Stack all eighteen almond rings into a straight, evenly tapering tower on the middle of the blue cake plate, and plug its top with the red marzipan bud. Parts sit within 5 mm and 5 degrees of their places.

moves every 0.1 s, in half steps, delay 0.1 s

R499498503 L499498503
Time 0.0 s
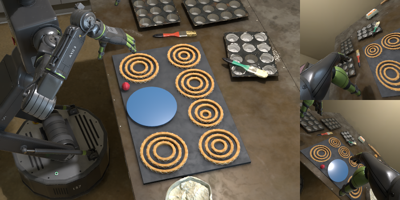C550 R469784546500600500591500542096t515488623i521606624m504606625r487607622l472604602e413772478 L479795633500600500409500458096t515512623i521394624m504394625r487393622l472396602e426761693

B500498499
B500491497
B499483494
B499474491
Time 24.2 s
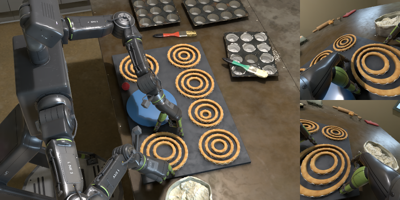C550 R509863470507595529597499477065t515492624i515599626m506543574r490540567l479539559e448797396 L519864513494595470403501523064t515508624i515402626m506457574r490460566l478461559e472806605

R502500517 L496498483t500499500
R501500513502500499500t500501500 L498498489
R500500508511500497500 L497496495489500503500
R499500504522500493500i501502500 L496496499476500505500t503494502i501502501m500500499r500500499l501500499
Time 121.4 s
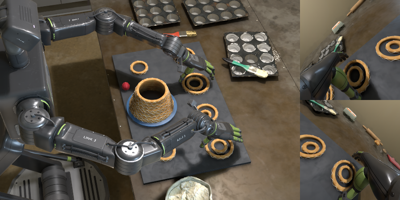C550 R567857498503600501594497533096t515476616i521618616m504619618r488619614l472615594e482797443 L550858577503600500401503487096t515525617i521382617m504383618r487381614l472385594e454800605

L498530500t500500499i500500499m500499499r500500499l500498498
L498524501i500502501r500501501l500499499
L498518501m500501500r500503502l500501501
L496510501t500496502i500503502m500501501
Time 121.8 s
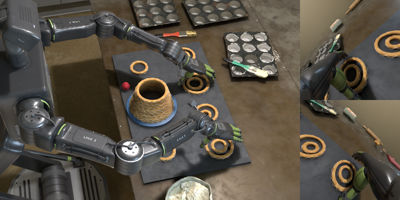C550 R567857498503600501594497533096t515476616i521618616m504619618r488619614l472615594e482797443 L550864577503600500401503487096t516527614i521380615m504380616r487379613l472384593e454804604

L496504501t500496503i500508505m500509506r500509506l500509507
Lt499489507i500511507m500511508r500512508l500511508
Lt500490506i500510507m500512507r500512507l500511508
L498500501i500510505m500512504r500513503l500506504
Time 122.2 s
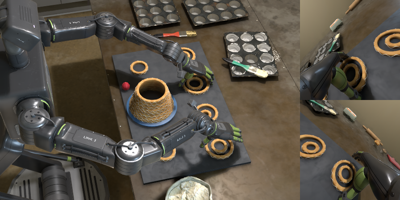C550 R567857498503600501594497533096t515476616i521618616m504619618r488619614l472615594e482797443 L550865577503600500401503487096t515521619i521389621m504387622r487389620l473395602e454804604

Lt500493503i500501500m500501500r500504501l499499500
L496504501t500488504i500502500m500501499
Lt499483506i500502501r500498500
Lt500485505i500504501m500502500r500501501
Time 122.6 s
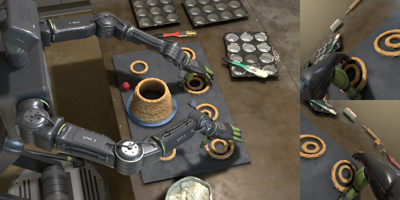C550 R566857498503600501594497533096t515476616i521618616m504619618r488619614l472615594e482797443 L550865577503600500401503487096t515520620i521389622m504389623r487393621l472398603e454804604

L498500501i500505502m500503501r501502501
L498494501t500487504m500504501r501502500
L500484502
L500470502
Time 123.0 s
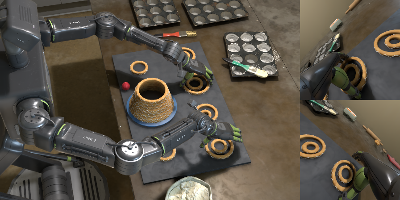C550 R567857498502600501594497533096t515476616i521618616m504619618r488619614l472615594e482797443 L550864577502600500401502487096t515518621i521388621m504388622r487392621l472398603e454804603

L498462501
L498458501t499489503i499507502m500505501r500501500
L497466503
hold
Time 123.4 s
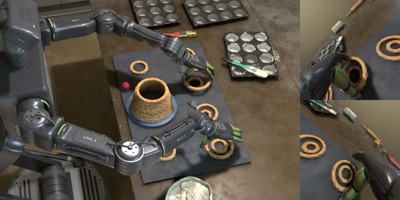C550 R567857498503600501594497533096t515476616i521618616m504619618r488619614l472615594e482797443 L550857577503600500401503487096t515518621i521389621m504388622r487392620l472398603e454801605

L498494501
hold
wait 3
Lt498490503i500506502
L496496501
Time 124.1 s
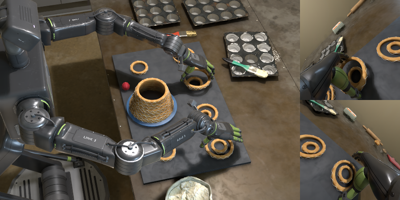C550 R567857499503600501594497533096t515476616i521618616m504619618r488619614l472615594e482797443 L550856578503600500401503487096t515518621i521389621m504388622r487392620l472398603e454800605

hold
hold
hold
L494480499t500490503
L487460495
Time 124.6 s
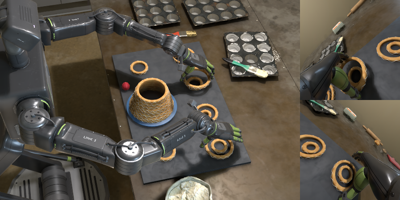C550 R567857498503600501594497533096t515476616i521618616m504619618r488619614l472615594e482797443 L550856578503600500401503487096t514518620i521389621m504388622r487392620l472398603e454800605

L471438485
L453428472e491460527
L439424463t501490504e484456533
L428430456e485462527
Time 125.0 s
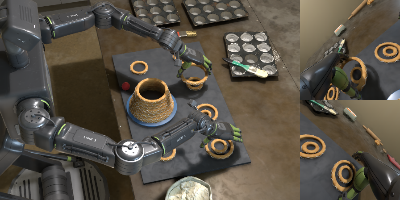C550 R567857498502600501594497533096t515476616i521618616m504619618r488619614l472615594e482797443 L545844574503600500401503487096t514518620i521389621m504388622r487392620l472398603e452794610

L421442452e486470523
L418448447e490472516
L415462444t500492502r500503501e491476512
L415466444t500492502i500502502m500502502r500504501l500501500
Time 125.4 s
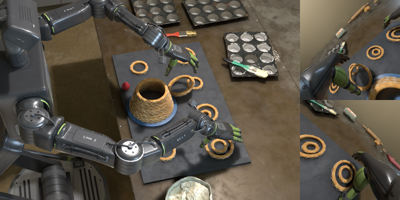C550 R567857498502600501594497533096t515476616i521618616m504619618r488619614l472615594e482797443 L527830562504600500401504487096t515509624i521395623m504393623r487393621l472398603e448785617

L411480443t500498500i500504502m500508502r500507501l500503502
L410490445i500496499m500498500r500500501l500499499
L423510453t500496500i501500500m500500501r500501500l500499499
L441526463t500501500i500504501m500501500r500502500l500501500e506506491
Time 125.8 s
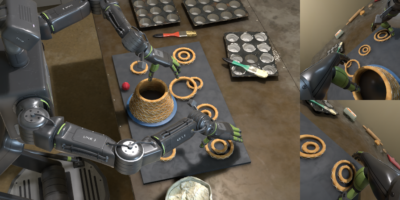C550 R567857498502600501594497533096t515476616i521618616m504619618r488619614l472615594e482797443 L511827552504600500401504487093t515504625i521396625m504397625r487398622l472400605e448783617

L464532477t500496501i500509503m500506501l500501501
L482528489t500495501i499508502m500506500l500501501
L493516496t500502499i500501500m500499500l500499500
R498496501 Lt500499500i500501500m500499500l500501500
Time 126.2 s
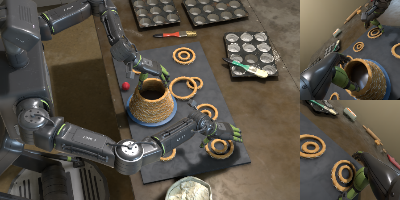C550 R567857498502600501594497533096t515476616i521618616m504619618r488619614l472615594e482797443 L502833546503600500401503487085t515501626i521402626m504399625r488400622l472400605e449785616

Lt500506499i500498499m500501500
hold
Ll500501501
L501492502
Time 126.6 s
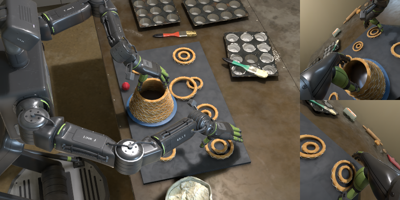C550 R567857498503600501594497533096t515476616i521618616m504619618r488619614l472615594e482797443 L502833546503600500401503487089t515505625i521401626m504400625r488400622l472401605e449786616

L507484506
L518480512500506498500l500499500
L530482522500512498500t500506498i500494499m500493500r500493500l500494497
L540486530500520498500t500515494i500481492m500482493r500486495l500487491
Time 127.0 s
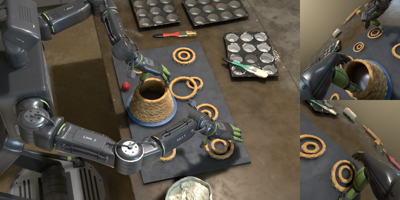C550 R567857498503600501594497533096t515476616i521618616m504619618r488619614l472615594e482797443 L505831548503600501401503490090t515506625i521401625m504400625r487400622l472402605e448785617

L544492537500530498500t502521490i500483491m500479490r500483492l500483488
L546500540503534497500t502517491i500487492m500485491
L546504538503534497500t499509494i500492494r500491494
L547512536501534496500r500494496l499495496e488510516
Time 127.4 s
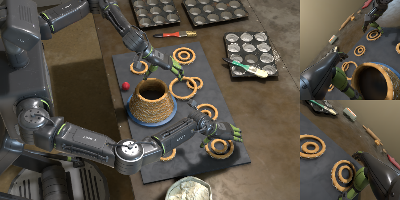C550 R567857499503600501594497533096t515476616i521618616m504619618r488619614l472615594e482797443 L514830554504600501400504509096t517525616i521383617m504380617r487383615l472386595e445786621

L543518535501536496500l499496496
L543524535501536494500
L541528535501534494500
L538536532503534497500
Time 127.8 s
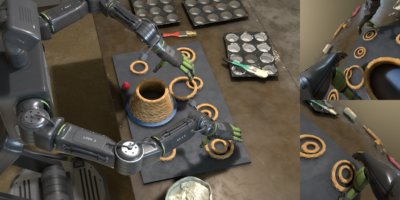C550 R567857499503600501594497533096t515476616i521618616m504619618r488619614l472615594e482798443 L526835563507600501408507537096t515528614i521378614m504378615r487377611l471381590e443790624

L534542529503534497500
L525548523503536497500
L518550519503534497500
L512552511501528496500
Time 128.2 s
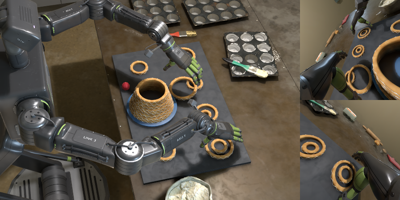C550 R567857499503600501594497533096t515476616i521618616m504619618r488619614l472615594e482798443 L532843568509600501418507557096t515528614i521378614m504378615r487377611l471381590e444796622

L507548506501520496500
L503538503
L500526502500504498500e502510492
L496514499
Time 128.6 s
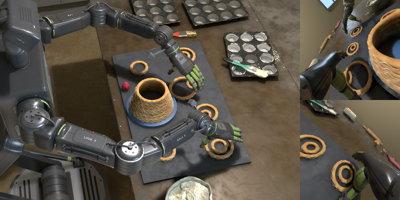C550 R567857499503600501594497533096t515476616i521618616m504619618r488619614l472615594e482798443 L535854570511599500428508569096t515528614i521378614m504378615r487377611l471381590e445803619

L498502501
hold
hold
L496512501507498498500
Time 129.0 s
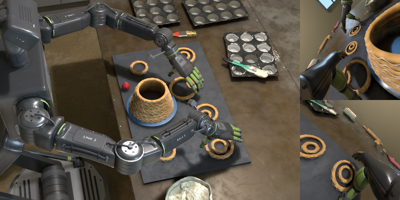C550 R567857499503600501594497533096t515476616i521618616m504619618r488619614l472615594e482797443 L535856570511599500429508570096t515528614i521378614m504378615r487377611l471381590e445804619

L496528501512498495500t500499500r500502502l500502502
L496530499t500496502i500502501m500501501
L496520499i500504503m500504503r500504503l501503503
L496514499i500501501m500501501
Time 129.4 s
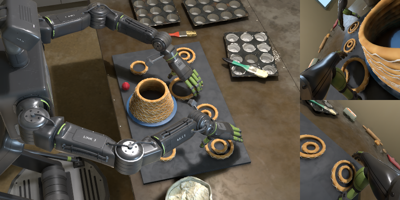C550 R567857499503600501594497533096t515476616i521618616m504619618r488619614l472615594e482797443 L535860570513599505428506570096t515527614i521379614m504378615r487379613l471382591e445805619

L496508499t500499501i500503503m500505503r500505503l500503503
L498504501t500491506i500512508m500512508r500512507l500511509
Lt500491506r500512507l500511509
Lt500491505i500516507m500513505r500511505l500510507
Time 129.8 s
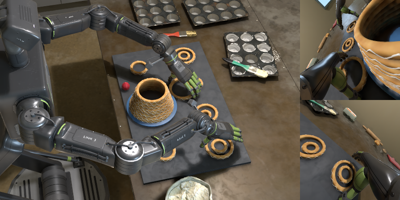C550 R567857499503600501594497533096t515476616i521618616m504619618r488619614l472615594e482797443 L535863570513599505428506570096t515523617i521383618m504384620r487385617l472387596e445806619

Lt500498501i500505502m500501499r500505502
Lt500498499i500505502m500500499r500502501
Lt500494500i500504501m500500499
Lt500494501
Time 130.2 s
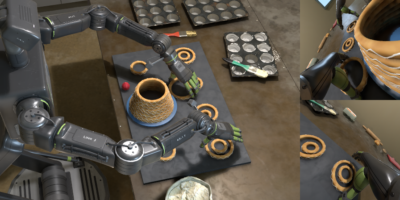C550 R567857498503600501594497533096t515476616i521618616m504619618r488619614l472615594e482797443 L535863570513599505428506570096t515522619i521390622m504389623r487394622l472398603e445806619

Lt500491503i500509503m500506502r501500500l500503501
L498490500t500491503
L498482500t500492503
L498472500t499493502r500501500
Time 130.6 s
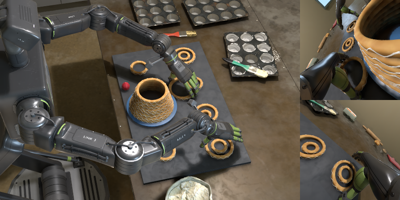C550 R567857499503600501594497533096t515476616i521618616m504619618r488619614l472615594e482797443 L535863570513599505428506570096t516518619i521389622m504389624r488393621l472402606e445806619

L498466501
L498460500
L496464499
L498476500
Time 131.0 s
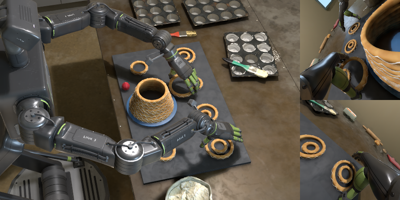C550 R567857499503600501594497533096t515476616i521618616m504619618r488619614l472615594e482797443 L535857570513599505428506570096t516518620i521390622m504389624r488393621l473404606e445803620

L498490500t497493502m501507502
hold
hold
L496478499
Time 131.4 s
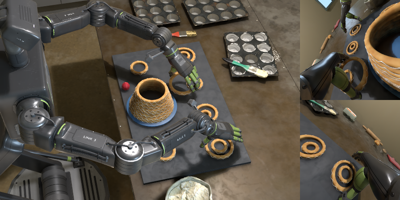C550 R567857499503600501594497533096t515476616i521618616m504619618r488619614l472615594e482797443 L535854570513599505428506570096t515518620i522390622m504389624r488392621l473404606e445802620

L495456497
L491432494500500502500e503462503
L486420490497500505500
L470414480496500507500
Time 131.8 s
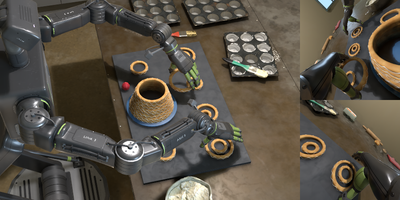C550 R567857499502600501594497533096t515476616i521618616m504619618r488619614l472615594e482797443 L534843569512599505428506570096t515518620i522390622m504389624r488392621l473404606e445795621

L454418468496500507500
L439434454496500507500
L426456447496500507500t499493501i498509503m501506501e488470514
L419486443496500507500
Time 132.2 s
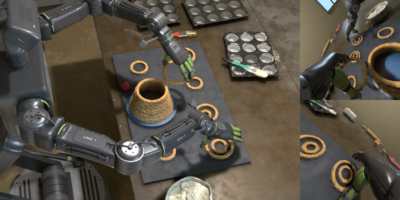C550 R567857499503600501594497533096t515476616i521618616m504619618r488619614l472615594e482797443 L525829562508600502428504569096t515518620i522390622m504389624r488392621l473404606e444789623

L418508441494500507500
L426522447496500507500
L439524454497500505500
L458522469
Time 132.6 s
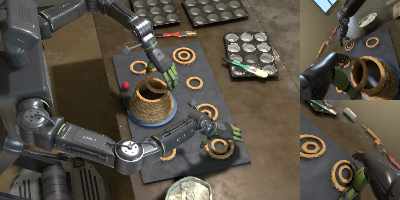C550 R567857499503600501594497533096t515476616i521618616m504619618r488619614l472615594e482797443 L507830549503600499428503569096t515518619i521390622m504389624r488392621l473404606e441788626

L473516483
L485508492
hold
hold
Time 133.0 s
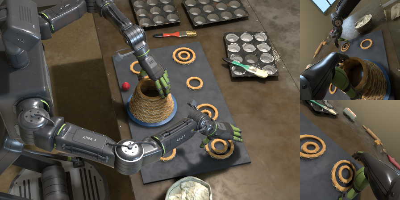C550 R567857499502600501594497533096t515476616i521618616m504619618r488619614l472615594e482797443 L502834545502600498428503569096t515518619i521390622m504389624r488392621l472403606e441790626

hold
R498512501 L497502505
R498524501502500500500t500502502i500498502m500498502r500498501l500498501 L496506507
R498528501t500502501i500499500m500499500 L496508507
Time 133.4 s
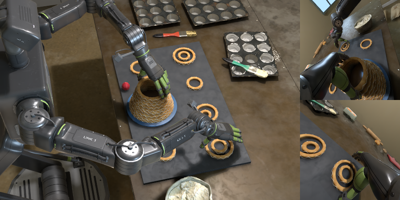C550 R567860499502600501594498533096t515476616i521618617m504618618r488618615l472615595e482799444 L502835546502600498428503569096t515518619i521390622m504389624r488392621l472403606e441790627

R498522501t500506503i500497501m500498501r500496502l500497502 L497506503t498492502r500503501
R496514501t500503502i500497502m500497502 L498504501
R498506501t500501501i500499501m500499501r500495503l500496504 L498504501t498494502i499507503m501504501r500502501l500498499
R498504500t500497499i500499502m500496503r500497502l500494505 Lt500498500i500502501m500501500r500501500l500499500
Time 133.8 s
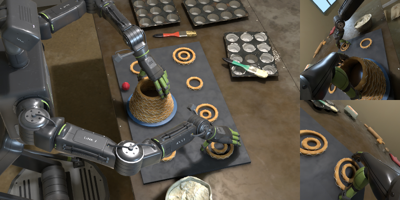C550 R566864499502600501594497533096t515480619i521615619m504615620r488614617l472612597e482801444 L502835546502600498428503569096t515518620i521389622m504389624r487392621l472403606e440791627

Rt500509505i500489506m500487505r500490505l500489507 L498502501t500501499i500499499m500499499r500499499
R498500500r500490504l501489507 Lt499503498i500495497m500497498r500497498l500497499
Rt500511505i500486505m500488503r500490503l501491505 Lt501505498i500495497m500495497r500495497l500496498
Ri500496501m500501500r500497501l500499501 Lt501513492i500484487m500484487r500482488l499478484
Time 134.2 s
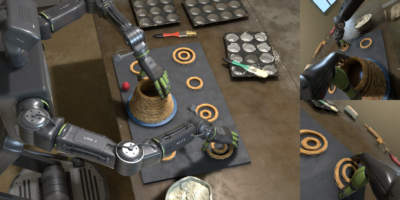C550 R567864499503600502594497533096t515484621i521606624m504607624r488604621l472600604e482801445 L502836546502600498428503569096t515520618i521387621m504386623r487390620l472401605e440791627

Rt500508503i500501500m500501500l500503499 Lt503516488i500481481m500488489l497475480
Rt500513504i500499500m500501500 Lt497510492i500487486m500492492
Ri500497501m500498500 L498496500t498503496i500495495m500495496r500493494
R500496500i500495502m500496501l500501500 Lt498500499i500500502m500497497l499497496
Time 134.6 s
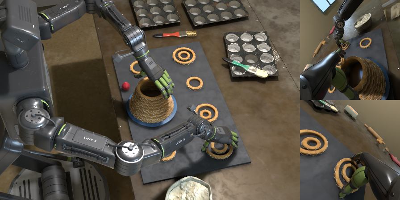C550 R566864499502600501594498533096t515485622i521607623m504608624r488604622l472600604e482801445 L501836547502600498428503569096t515536608i521369605m504373611r487373608l470377586e440791627

R500488502e503488505 Li500502503l500498498
R500476502 L498498500
R499466504
R498460500
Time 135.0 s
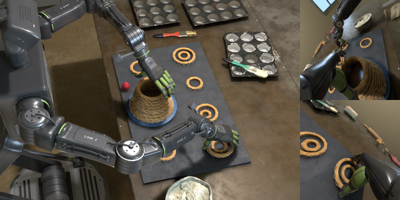C550 R567860499502600501594498533096t515486622i521607624m504608625r488605622l472601604e483798444 L502836546502600498428503569096t515535607i521371608m504371609r487370605l470376584e440791627

R498460500
R498474500
hold
hold
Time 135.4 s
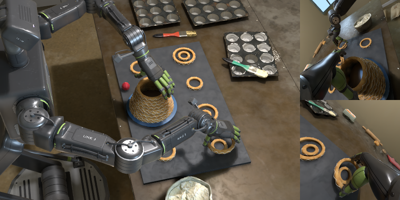C550 R567855499502600501594497533096t515486622i521607624m504608625r488605622l472601604e483796444 L502836546502600498428503569096t515535607i521371608m504371609r487370605l470376584e440791627

hold
R488480507 L497484503
R476464515 L500470510
R458452529 L511464531500496500500
R443450540t499509503r500497501 L524468555500490500500t500496504i500506505m500505505r500506505l501504505
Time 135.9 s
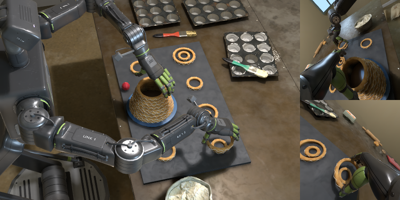C550 R564851501502600501594497533096t515486622i521607624m504608625r488605622l472601604e482793441 L502832548502600498428503569096t515535607i521371608m504371609r487370605l470376584e439789628

R434448550 L535482578500478500500t500489510i500512510m500511510r500512510l502509510e478490522
R430450553 L542500590500470500500t500488509i500512509m500512509r500512510l502510510e476496523
R423452555 L543512593500466500500t500490506i500506504r500506504l501505505e479504520
R421456555t501509502i500495501m500496500r500501500l500498501e502472509 L544518591500464500500t501494503i500505503m500506504r500505503l501505504e484510517
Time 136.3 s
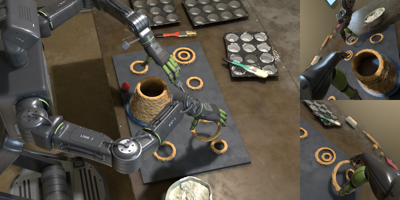C550 R552841510503600502594497533096t514492624i521603625m504605625r488602622l472601604e481789439 L509829562502600498418502558096t515527615i521381616m504380617r487380614l471384593e436787632

R423456555i500496501e504470515 L544524589500464500500i500501501m500501501e488508507
R423460553t500501499i500497499m500495500r500498499l500497502e505476520 L543528586502466499500t500505497i500503501r500503502
R423462553i500498499m500494500l500497502e507480524 L543534586502466499500i500502501m500501501
R423466553i500498499r500497499l500498501e507478531 L543536585500466498500t499500500i500501501
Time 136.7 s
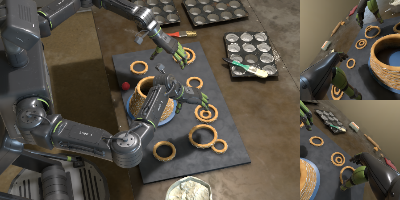C550 R535832522503600502594497533085t515500626i521598626m504601625r488602622l472599605e482783441 L519835582502600499406502535096t515522618i521385619m504384620r487385617l472388597e433789635

R422470557t500498499i501500500m500499500r500495500l500498501e509476541 L541540584500464500500t500496502
R419474561t500504500i500496500m500498500r500496500 L539542586500464500500
R419478563t500501500i500499500m500499500 L539540584500466498500i500502501m500501500
R421488563t500505500i500497500m500498500 L540540580502468499500t500501500i500501500
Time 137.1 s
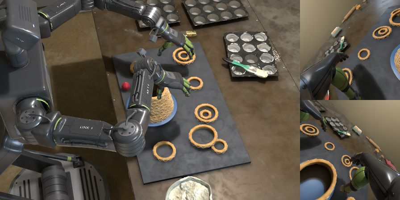C550 R517825537503600501594497533082t515499625i521595625m504596625r488596622l472596606e484777452 L530845603502600499400502506096t515521618i521386620m504386621r487385617l472388597e434794634

R431502555t500499500i500501500 L538540571502472499500t500499501
R445516540 L531540559500480500500i500499500m500499500
R466524523e503504530 L523536543500488498500t500499500i500499500
R486524509 L513528522502496499500
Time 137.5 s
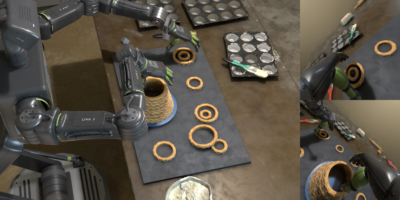C550 R504826547503600501594497533081t515499625i521595625m504595625r488596622l472596607e485777461 L537853617502600499401501488096t515521619i521387620m504386621r487385617l472388597e437797630

R494512501 L504514507
R497504497 L500502500
hold
hold
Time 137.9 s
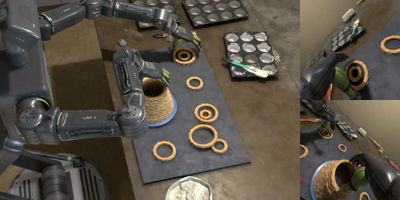C550 R502830548502600501594497533082t515498624i521595625m504595625r488596622l472596607e486778462 L539858621502600500401502487096t515520618i521386620m504385621r487385617l472388597e439800628

hold
hold
R499498496 L499498496
R499498494 L499498494
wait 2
